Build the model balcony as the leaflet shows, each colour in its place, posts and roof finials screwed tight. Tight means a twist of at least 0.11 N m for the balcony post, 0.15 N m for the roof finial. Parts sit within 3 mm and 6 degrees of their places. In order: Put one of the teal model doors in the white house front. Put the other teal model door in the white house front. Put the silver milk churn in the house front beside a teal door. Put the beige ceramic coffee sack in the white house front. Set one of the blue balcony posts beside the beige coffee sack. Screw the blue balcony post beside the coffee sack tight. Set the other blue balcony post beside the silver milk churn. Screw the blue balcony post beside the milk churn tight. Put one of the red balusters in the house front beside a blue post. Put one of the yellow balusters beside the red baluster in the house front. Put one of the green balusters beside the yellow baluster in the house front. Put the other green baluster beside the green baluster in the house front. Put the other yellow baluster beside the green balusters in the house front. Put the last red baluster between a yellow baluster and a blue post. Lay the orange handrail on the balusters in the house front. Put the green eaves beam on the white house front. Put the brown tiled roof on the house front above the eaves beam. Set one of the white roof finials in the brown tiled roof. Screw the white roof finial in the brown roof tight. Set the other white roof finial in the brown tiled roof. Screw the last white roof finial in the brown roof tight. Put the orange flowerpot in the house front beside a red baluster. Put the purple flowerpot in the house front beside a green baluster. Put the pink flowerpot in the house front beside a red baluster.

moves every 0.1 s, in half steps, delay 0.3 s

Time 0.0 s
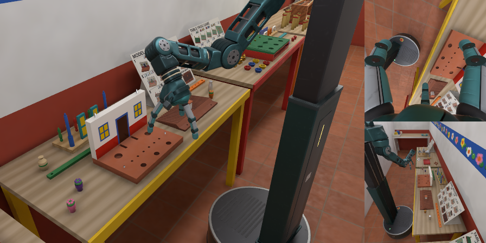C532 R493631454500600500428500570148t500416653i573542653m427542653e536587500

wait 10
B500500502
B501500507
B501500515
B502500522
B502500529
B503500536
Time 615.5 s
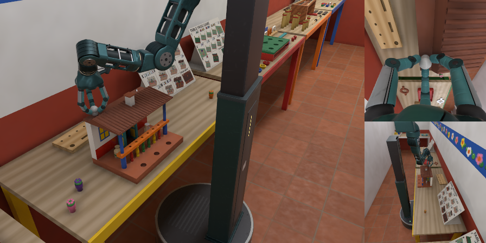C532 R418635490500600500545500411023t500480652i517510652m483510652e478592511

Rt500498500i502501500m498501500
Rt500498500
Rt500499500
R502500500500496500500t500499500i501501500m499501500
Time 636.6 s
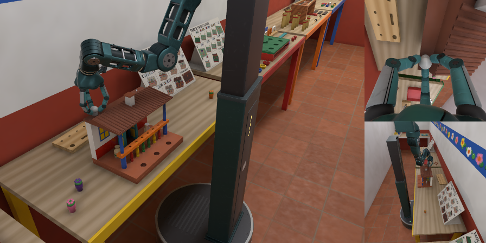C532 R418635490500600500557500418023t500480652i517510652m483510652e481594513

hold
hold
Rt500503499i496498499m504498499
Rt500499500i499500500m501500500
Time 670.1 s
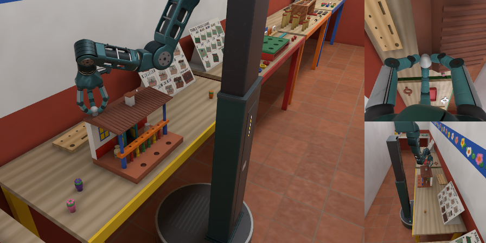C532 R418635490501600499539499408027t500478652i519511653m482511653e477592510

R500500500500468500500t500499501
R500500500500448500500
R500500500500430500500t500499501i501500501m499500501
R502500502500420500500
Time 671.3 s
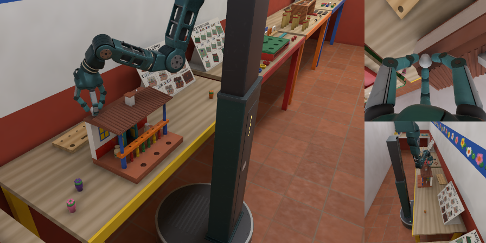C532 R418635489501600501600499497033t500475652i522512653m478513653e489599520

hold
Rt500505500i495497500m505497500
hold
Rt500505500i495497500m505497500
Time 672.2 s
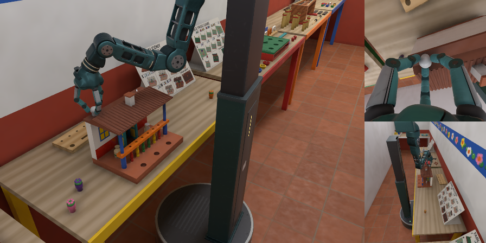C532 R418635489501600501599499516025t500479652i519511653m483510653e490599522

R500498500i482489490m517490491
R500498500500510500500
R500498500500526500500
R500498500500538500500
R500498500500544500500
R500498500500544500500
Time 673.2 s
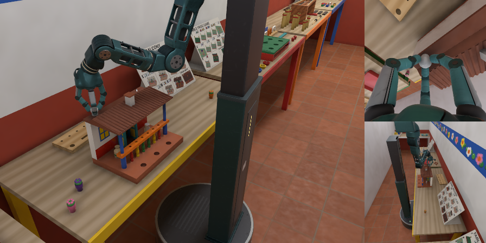C532 R418635489501600500598499482022t500480652i517510653m484509652e488598519

R500498500500544500500
R500498500500544500500
R500498500500542500500
R500498500500542500500
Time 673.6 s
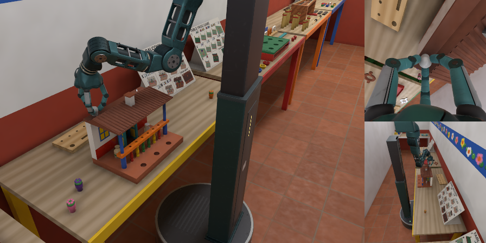C532 R418635489501600500585499447022t500480652i517510653m484509652e485597516

R500498500500544500500
R500498500502544500500
R500498500500542498500
R500498500500532500500
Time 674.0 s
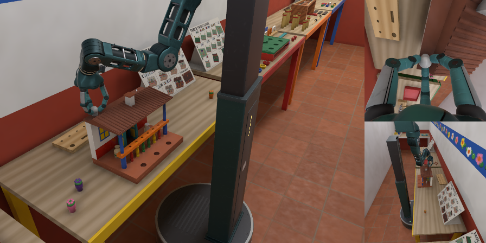C532 R418635489500600500563499422022t500480652i517510653m484509652e481595513

R502498500500516500500
hold
Ri483488490m516490490
Ri483488490m516490490
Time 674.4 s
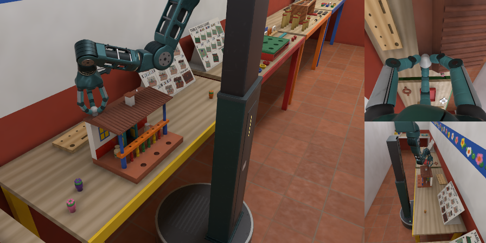C532 R418635489500600500540500408022t500480652i517510653m484509652e478592510

Ri483488490m516490490
Ri483488490m516490491
Ri483488490m516490491
Ri483488490m516490491
Ri483488490m516490491
Ri483488490m516490491
Ri483488490m516490491
Rt500511495i487491493m512492493
Rt500504499i495497498m504497498
Rt500499500i501500500m499500500
Rt500499500i501501500
R502500500t500498500i502501500m499501500
Rt500498500m498501500
Rt500497499i502501499m497501499
Ri502501500
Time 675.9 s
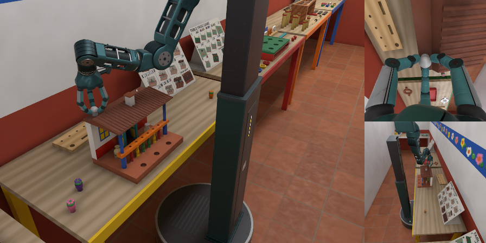C532 R418635489501600500539499408025t500479653i518511653m482510653e477592510

Rt500499500i502501500m498501500
hold
R500500500500496500500
R500500500500480500500
R502498500500458500500
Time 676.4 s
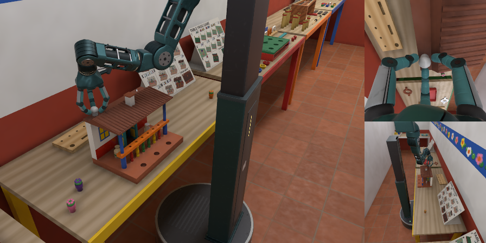C532 R418635489501600500539499408032t500475652i521512653m480512652e477592510

R502498500500438500500
R500500502500424500500
R500500502500418500500
R500500500500416500500
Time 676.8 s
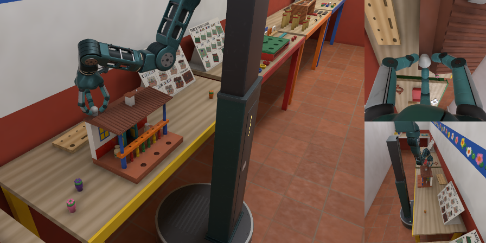C532 R418635489501600500559499419032t500475652i521512653m479512652e479593511

R498500500498416502500
R498500502498420502500
R500500502500432500500
R502500502500446500500
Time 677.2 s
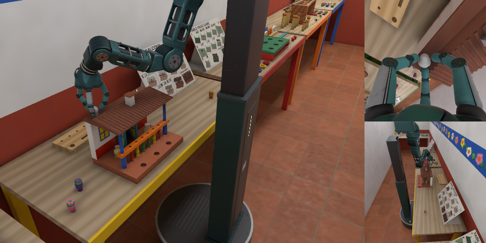C532 R418635489502600501592499461032t500475652i522512653m479512652e486597517

R500500500498470500500
R500500500
R500500500500500500500
Rt500503500i497498500m502499500
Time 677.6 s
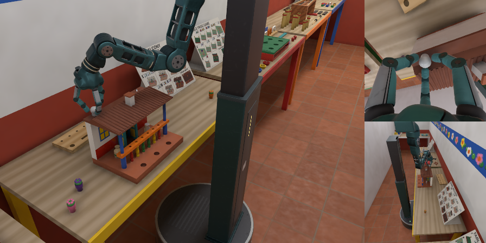C532 R418635490500600501599499515032t500475652i522512653m479512652e490599522

Rt500505500i495497500m504498500
Rt500505500
Ri495497500m504497500
Rt500500499i499500499m504497500
Rt500502499i497498498m501499499
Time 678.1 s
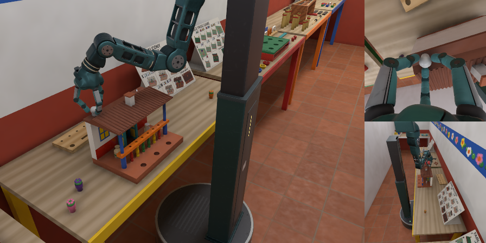C532 R418635489500600501599499516028t500478653i519511653m480511652e490599522

Rt500510496i488493494m509495495
Rt500516494i481489490m516491491
Ri481489490m516490491
Rt500514494
hold
R500500500500510500500
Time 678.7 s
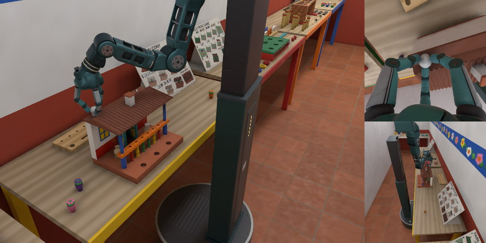C532 R418635489501600501599499516022t500480652i517510653m484509652e490599522

R500500500500528500500
R500500500500540500500
R500500500500544500500
R500498502500544500500
R500498502500542500500
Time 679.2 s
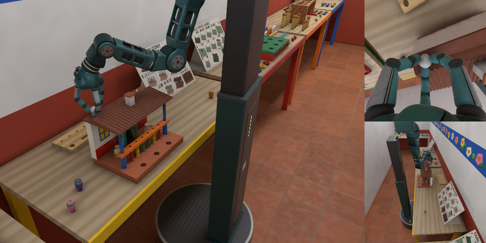C532 R418635489500600500599500510022t500480652i517510653m484509652e489599521

R500500502502542500500
R500498502502544500500
R502498502500544500500
R502500502500544500500
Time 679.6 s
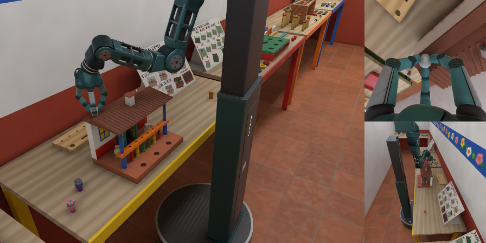C532 R418635489500600500596500474022t500480652i517510653m484509652e488598519

R502500502500544498500
R502500502500542498500t500514493i482489490
R502500502500542500500t500515493i481488490m517490490
R502500502502544500500i482489491m516490491
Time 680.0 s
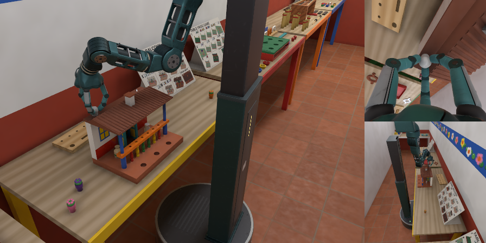C532 R418635489500600500585500447022t500480652i517510653m484509652e485596515

R502500502502544498500t500516492i480488488m519489489
R502498500500544498500t500515493i481488489m517490490
R502498500500534500500t500517492i479487487m520488488
R502498502500516500500t500519490i477486485m522487486
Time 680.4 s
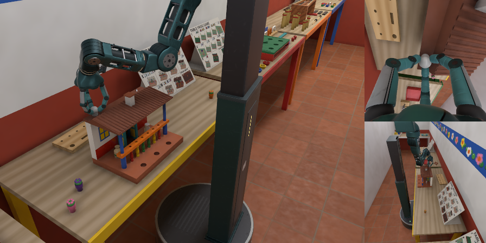C532 R418635489500600500560500420022t500480652i517510653m484509652e481594512

Rt500520490i476485484m523487485
R502498500500500500500i476485485
Ri476485485
hold
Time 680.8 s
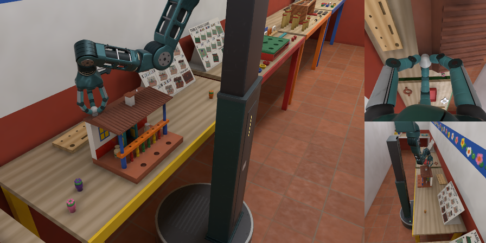C532 R418635489500600500539500408022t500480652i517510653m484509652e477592510

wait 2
Rt500516492i481488488m518489489
Rt500506498i492495497m507496497
Rt500499500i501500500m499500500
Rt500499500
Rt500499500i501501500m499501500
Rt500498499i502501499m499501499
Rt500497499i503502499m498501499
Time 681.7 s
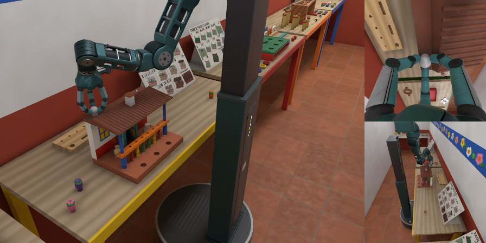C532 R418635489500600500539500408024t500479653i517510653m483510652e477592510

Ri502501500
Rt500499500i502501500m498501500
R500502502
R500502502500498500500m499501501
R500502502500482500500
R500500502500462500500
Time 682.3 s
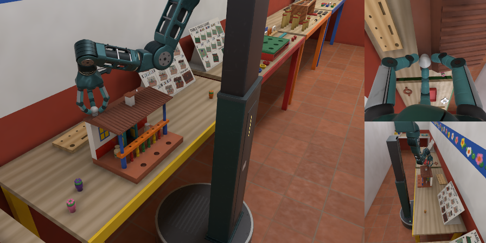C532 R418635489501600500539500408031t500475652i521512652m480511652e477592510

R502500500500442500500
R502500500500428500500
R500498500500422502500
R500498502498424502500
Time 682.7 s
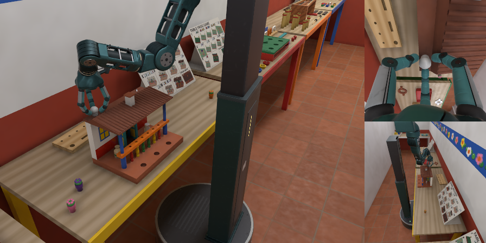C532 R418635490501600500548500412032t500475652i521512652m479512652e479593511

R500500500498434500500
R500500500500448500500
R500500500500470500500
hold
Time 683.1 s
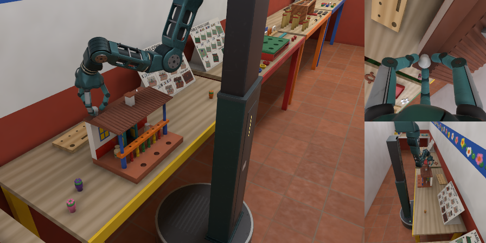C532 R418635490500600500590500456032t500475652i521512652m479512653e486597517

hold
R500500502500500500500t500501500i498499500m502499500
Rt500504500i496498500m504497500
hold
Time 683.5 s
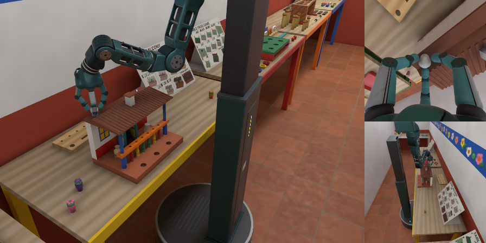C532 R418635490500600500598500480032t500475652i521512652m479512653e488598519

R500500500t500504500i496498500m505497500
Rt500499500i496498500m501500500
Rt500501500i499500500m502499499
Rt500509496i489494494m512493493
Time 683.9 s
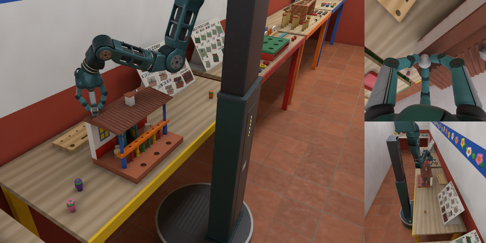C532 R418635490500600500598500480026t500478652i518510652m482511653e488598519

Rt500518492i480488488m522487487
Rt500519491i478487486m523486486
Ri479488487
R500498500
hold
Rm522487487
hold
R498498500
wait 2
R498500500500506500500
R498500500500512500500
R498500500500514502500t500519490i477486485m525485484
